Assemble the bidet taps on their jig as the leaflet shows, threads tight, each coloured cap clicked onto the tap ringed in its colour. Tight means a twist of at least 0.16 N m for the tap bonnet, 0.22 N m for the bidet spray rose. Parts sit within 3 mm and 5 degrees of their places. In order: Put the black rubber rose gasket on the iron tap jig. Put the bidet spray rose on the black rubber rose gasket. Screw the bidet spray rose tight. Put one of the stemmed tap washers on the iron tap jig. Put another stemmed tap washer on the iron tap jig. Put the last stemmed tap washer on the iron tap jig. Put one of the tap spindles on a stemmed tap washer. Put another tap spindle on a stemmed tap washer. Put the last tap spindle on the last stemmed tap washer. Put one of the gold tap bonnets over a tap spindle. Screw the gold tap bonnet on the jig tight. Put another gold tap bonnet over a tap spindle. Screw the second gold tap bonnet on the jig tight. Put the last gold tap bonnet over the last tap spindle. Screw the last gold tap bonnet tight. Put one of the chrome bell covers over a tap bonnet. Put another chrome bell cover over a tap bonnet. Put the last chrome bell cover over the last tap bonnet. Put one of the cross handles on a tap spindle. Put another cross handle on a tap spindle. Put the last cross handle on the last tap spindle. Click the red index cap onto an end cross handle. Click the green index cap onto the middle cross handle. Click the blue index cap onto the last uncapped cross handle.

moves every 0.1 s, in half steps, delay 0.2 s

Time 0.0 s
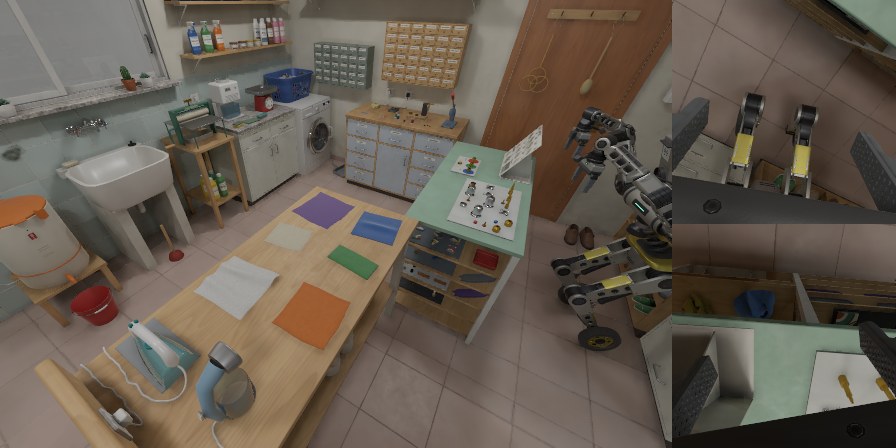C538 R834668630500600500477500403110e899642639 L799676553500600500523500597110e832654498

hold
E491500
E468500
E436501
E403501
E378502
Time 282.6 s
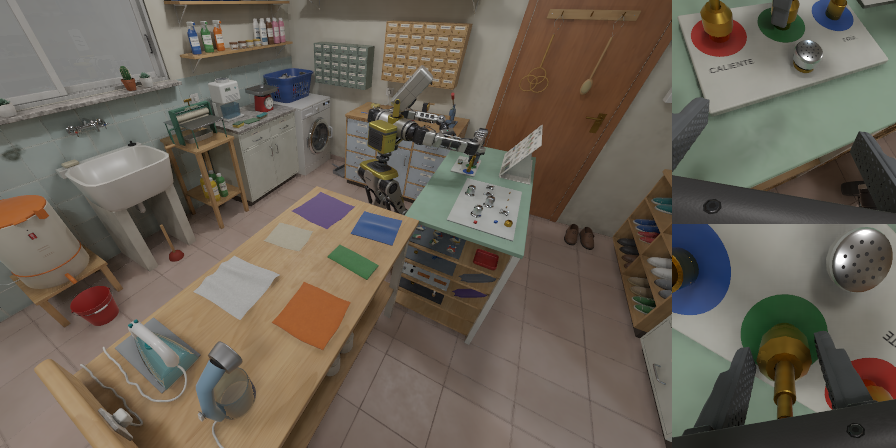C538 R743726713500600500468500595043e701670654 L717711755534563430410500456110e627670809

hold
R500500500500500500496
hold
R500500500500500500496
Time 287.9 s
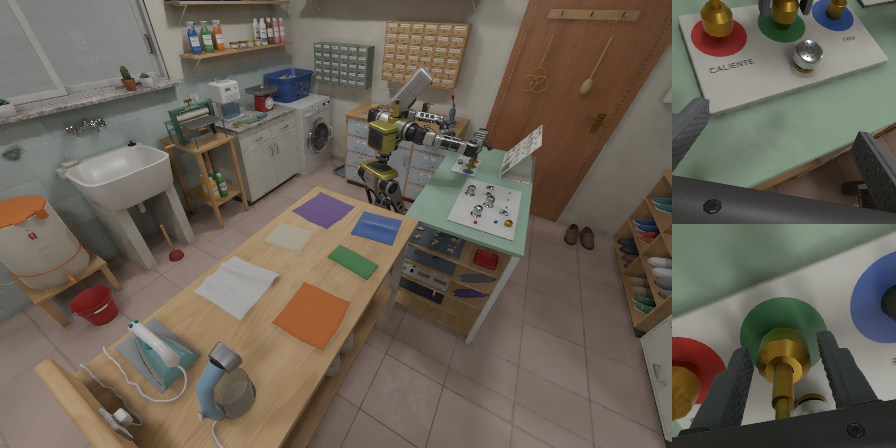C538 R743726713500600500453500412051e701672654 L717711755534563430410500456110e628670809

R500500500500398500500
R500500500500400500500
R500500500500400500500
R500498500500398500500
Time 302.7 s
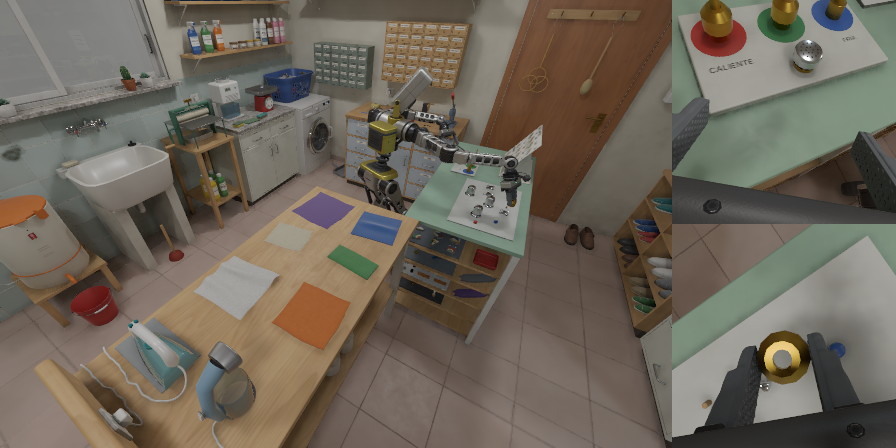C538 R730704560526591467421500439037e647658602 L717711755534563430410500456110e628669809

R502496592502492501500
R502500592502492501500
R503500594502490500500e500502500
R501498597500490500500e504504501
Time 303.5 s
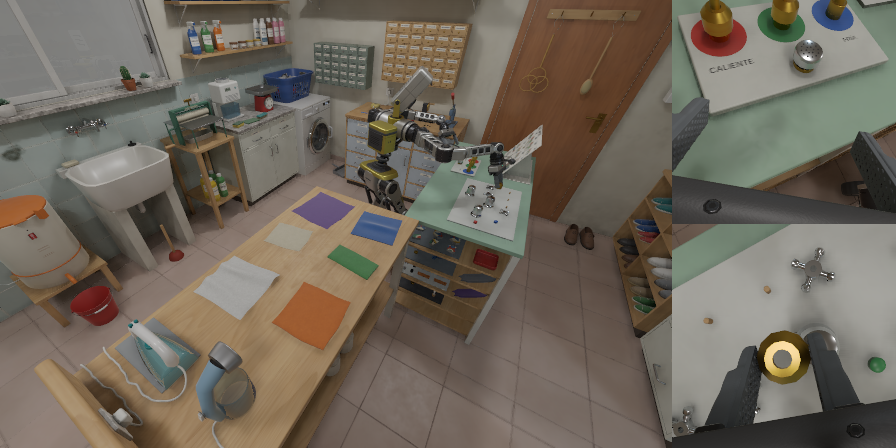C538 R731703601529591470429499429037e645657601 L717711755534563430410500456110e627670809

R498496593500492500500
R496498592500492500500e533510508
R498496591502492501500
R500494591502492501500
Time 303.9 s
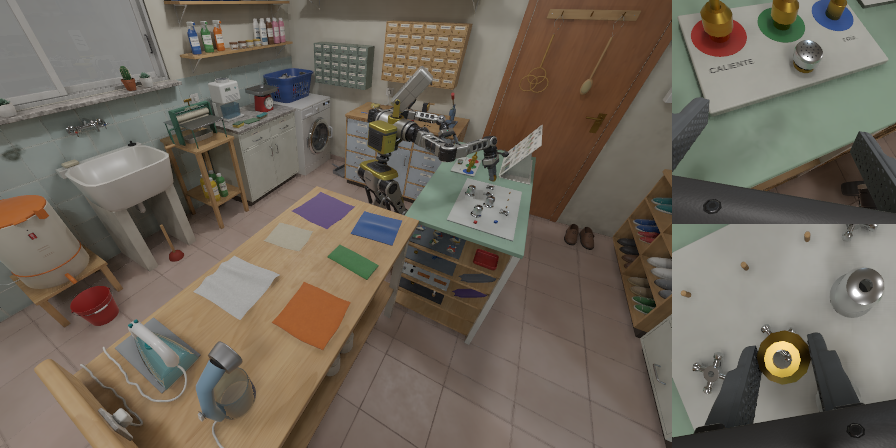C538 R731702621531591472434500425037e651657603 L717711755534563430410500456110e628670809

R500496593500492500500
R500498593500492500500
R500496591500490500500
R500494591500490500500
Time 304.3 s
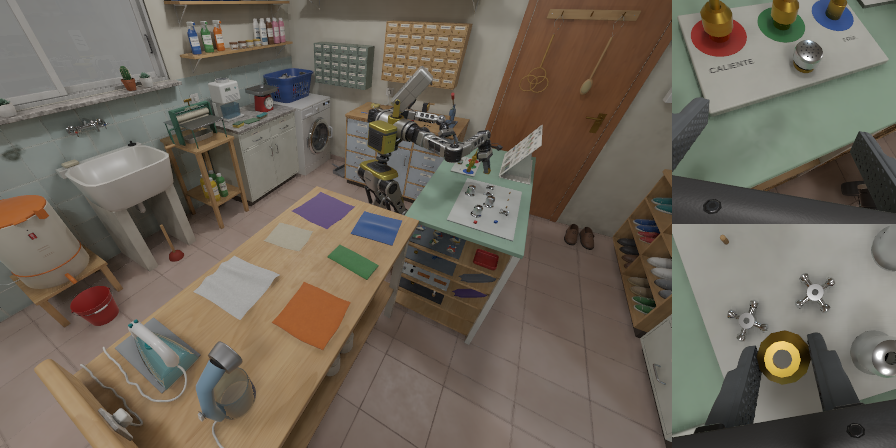C538 R730701641532591474438500421037e662659607 L717711755534563430410500456110e628670809

R502494590500492500500
R502494590500492500500
R502494590500492500500
R500494593500492500500
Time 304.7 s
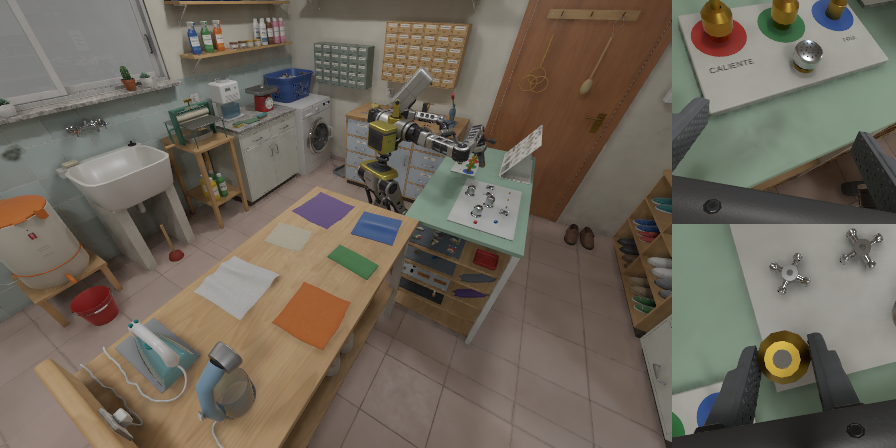C538 R731700661534591477444500417037e675661615 L717711755534563430410500456110e627670809

R500494593500492500500
R500496591500492500500
R500506574502494500500e542504553
R501516555502494500500e528500538
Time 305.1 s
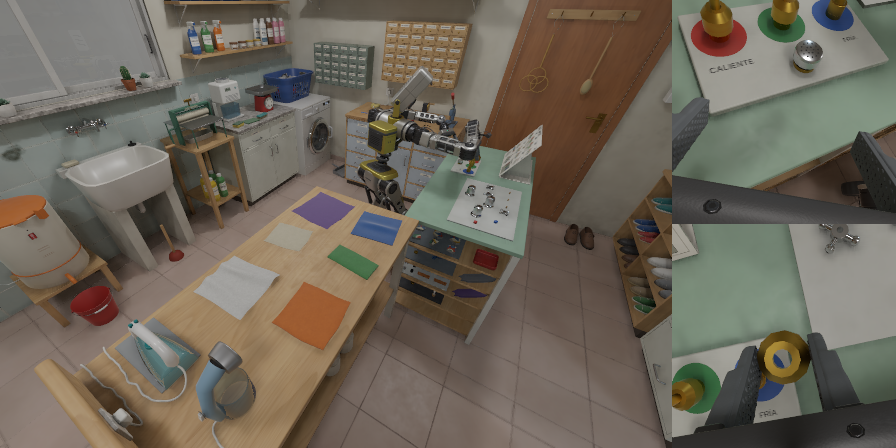C538 R731699679535591478448499414037e686664625 L717711755534563430410500456110e627670809

R502526533
R500532516
R499536504
R498538500
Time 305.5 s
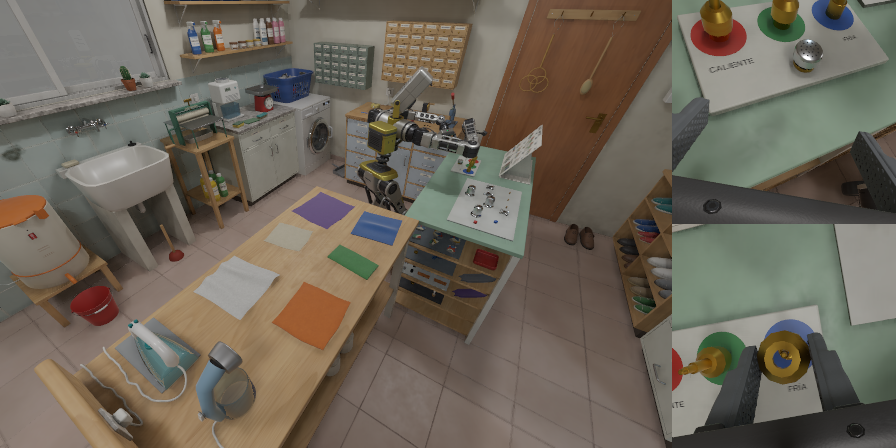C538 R731704692536591480452500413037e693665634 L717711755534563430410500456110e627670809

R498532500
R498522500
R500510500
hold
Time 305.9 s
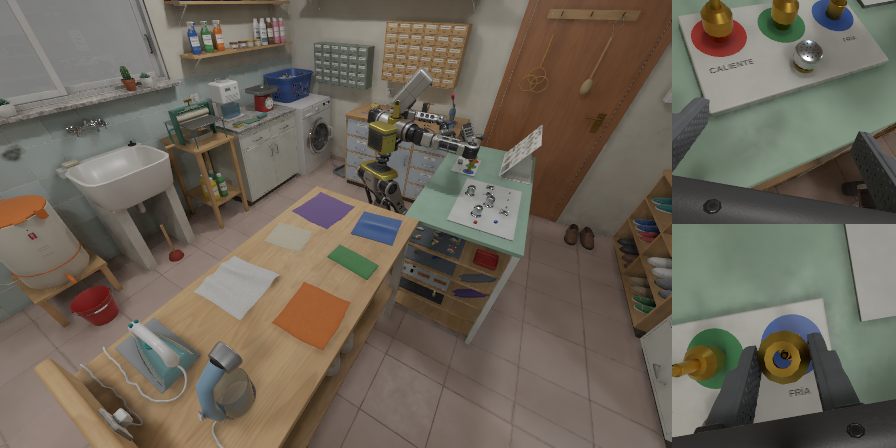C538 R731711692536591480452500413037e693667634 L717711755534563430410500456110e627670809

hold
hold
R500504500
R500508500
R500510500
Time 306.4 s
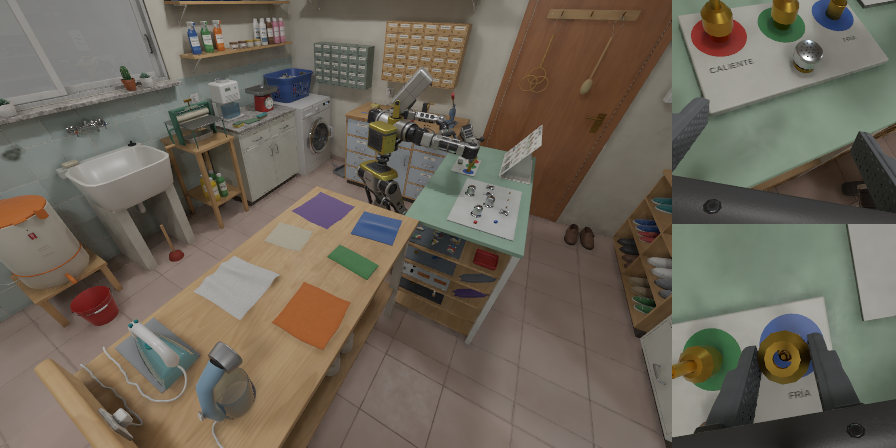C538 R731712692536591480452500412037e693667634 L717711755534563430410500456110e627670809

R500510500
R500510500
R500510500
R500506500
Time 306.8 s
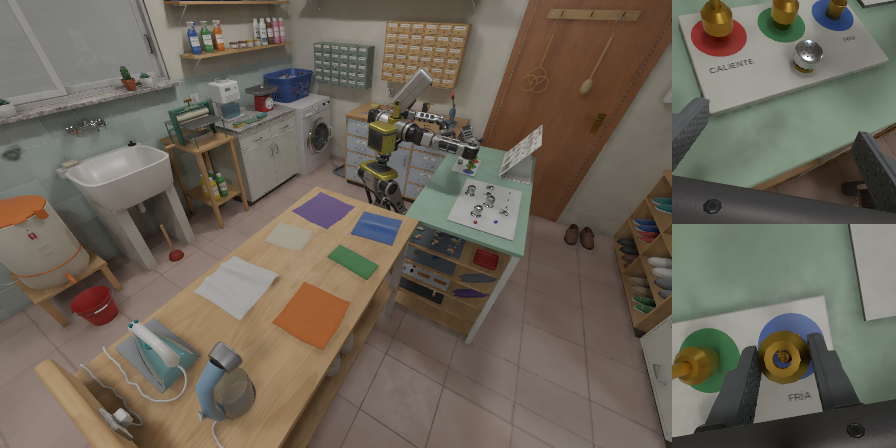C538 R731715692536591480452500412037e692668634 L717711755534563430410500456110e627670809

hold
hold
R500500500
R500502498
R500504498
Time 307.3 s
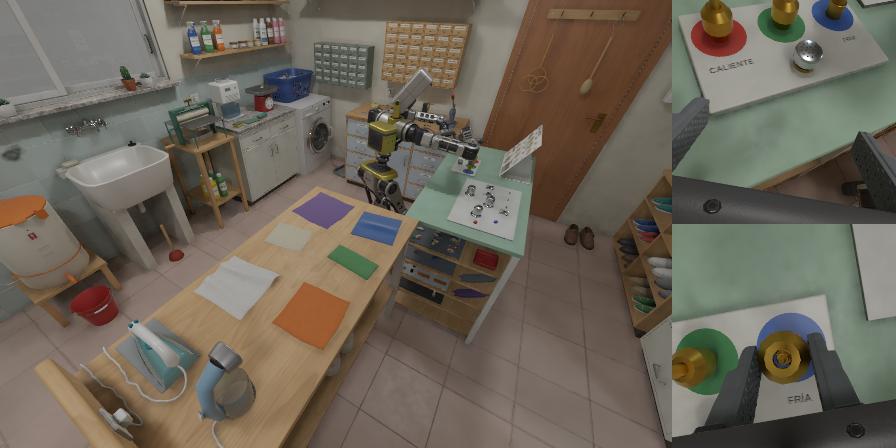C538 R731716692536591480452500412037e692668633 L717711755534563430410500456110e627670809

R500504498
R500504500
R500504500
R500504500
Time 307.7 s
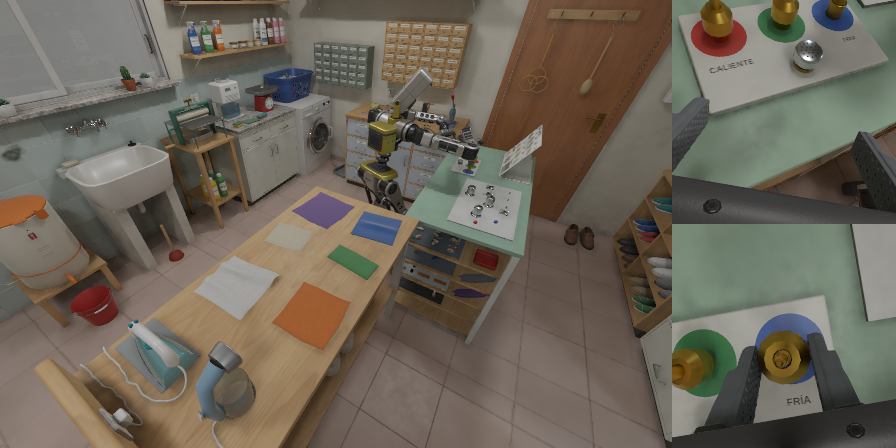C538 R731717692536591480452500412037e692668633 L717711755534563430410500456110e627670809

R500504500
hold
hold
hold
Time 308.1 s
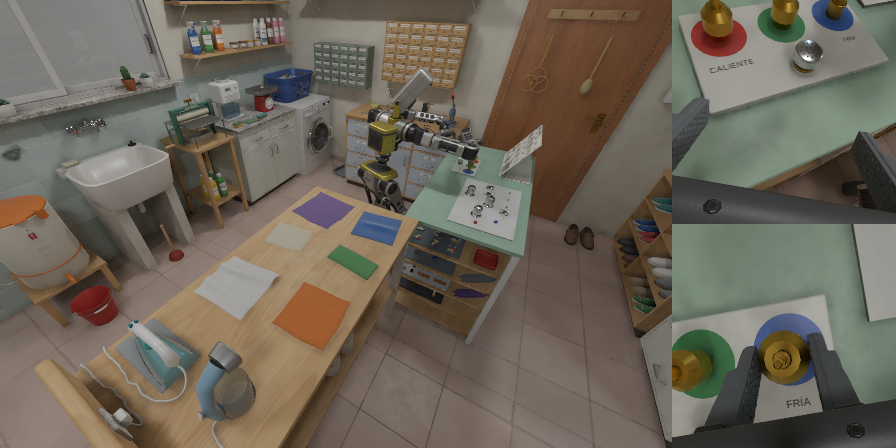C538 R731718692536591480452500412037e692669633 L717711755534563430410500456110e627670809

R500504500
R498510500
R498514500
R500514502
R500512500
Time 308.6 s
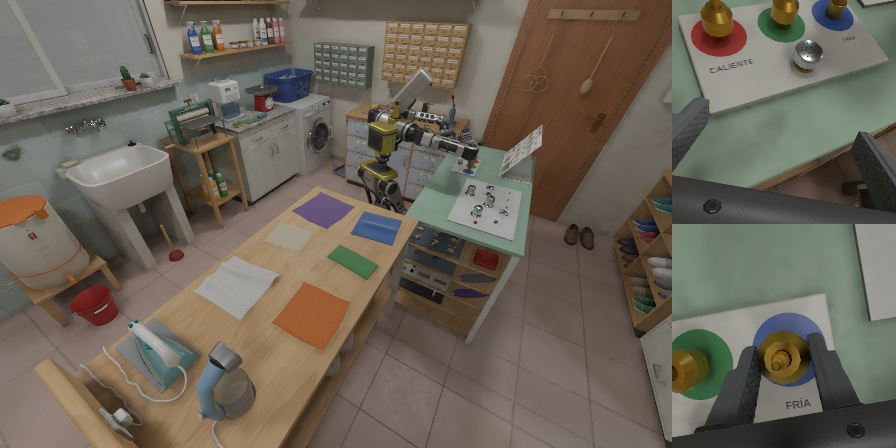C538 R731719692536591480452500413037e692669633 L717711755534563430410500456110e627670809

R500510500
hold
hold
hold
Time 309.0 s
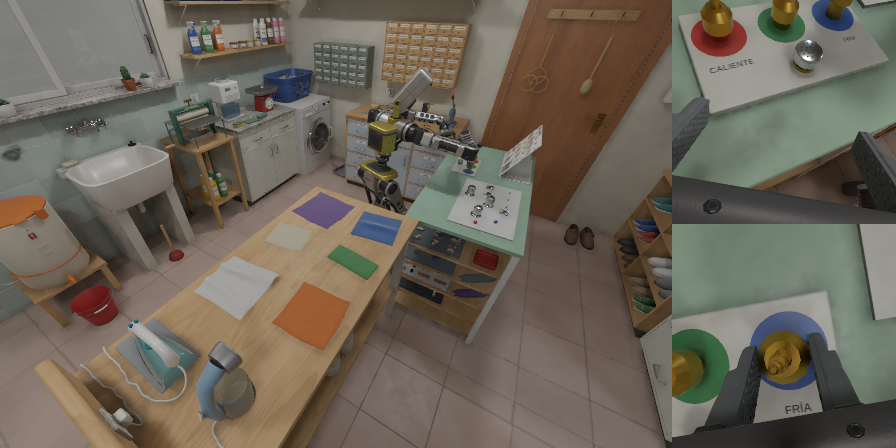C538 R731722692536591480452500412037e692670633 L717711755534563430410500456110e627670809

R500500500500500500514
R500500500500500500513
hold
hold
R500500500499498502500
